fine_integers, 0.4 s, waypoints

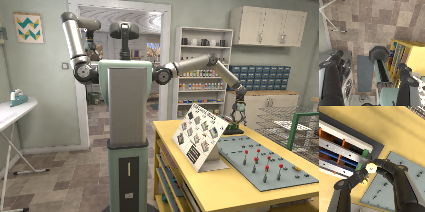R 77 -861 948, 0 0 -100, -87 -50 0, 17, tips 0 -19 145, 23 13 145, 0 16 146, -23 77 145. L 508 224 1362, 0 0 -100, 0 -100 0, 126, tips 0 76 145, 23 -74 147, 0 -74 147, -23 -74 147. Base. Camera -1130 69 1432, 93 -24 -26, -24 -97 3
7650,-86063,94804,27167,-15771,43,1686,0,-1863,14487,2303,1267,14519,0,1593,14636,-2303,7696,14485,50813,22429,136190,-31402,15,-1,12610,0,7574,14486,2303,-7408,14653,0,-7408,14653,-2303,-7408,14653,0,0,0

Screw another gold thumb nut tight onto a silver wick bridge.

8259,-85977,94861,21928,-22509,107,185,0,-1215,14270,2303,954,14412,0,906,14426,-2303,7706,14477,50760,22458,136170,-31402,12,10,12610,0,7574,14486,2303,-7408,14653,0,-7408,14653,-2303,-7408,14653,-9,2,-1
